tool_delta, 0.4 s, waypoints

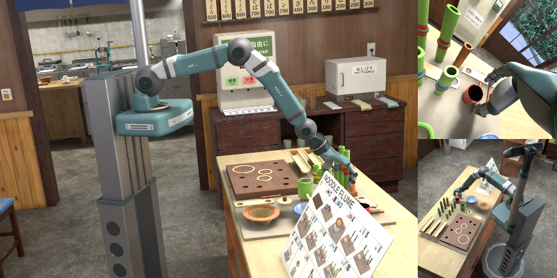R 419 624 1512, -1 100 0, 98 1 -18, 63, tips 15 8 124, 23 86 125, 7 85 125. Base. Camera 736, -2 27 96, 100 8 0

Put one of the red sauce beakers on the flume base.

R504513538498500499499t500500500i500500500m500500500 B500500500
